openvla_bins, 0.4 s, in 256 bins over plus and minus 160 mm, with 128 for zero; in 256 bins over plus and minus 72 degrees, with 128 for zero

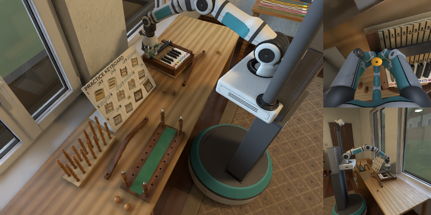R -73 -358 1484, -1 64 77, 97 18 -14, 21, tips 0 -18 146, 16 -5 145, 11 14 145, -13 16 146, -19 -6 147. Base. Camera 1017, 0 -63 -77

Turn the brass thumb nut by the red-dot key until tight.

127 128 128 128 110 106 39 128 120 131 137 125 133 135 136 133 122 137 133 116 125 134 128 128 128
